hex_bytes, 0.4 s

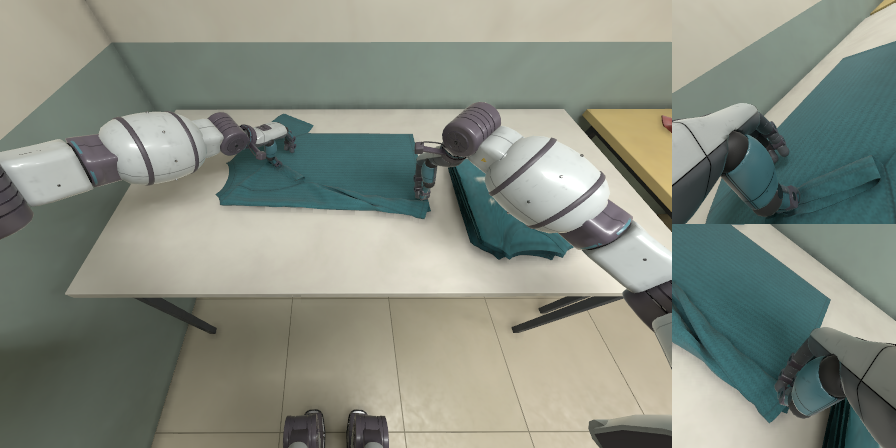R 255 570 487, 0 95 -32, 0 32 95, 0, tips 21 57 150, 30 68 154, 6 63 152. L -181 603 697, 14 97 22, -50 26 -83, 48, tips 22 -22 153, 30 -90 154, 6 -90 154. Base. Head 0 56. Camera 1438, 0 83 56, 100 0 0

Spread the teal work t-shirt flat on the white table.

800800800800800800FFF8008008008008008008008008008026F78488008008008CA7FF7F48018007FF8007FF7FF800800800800800800
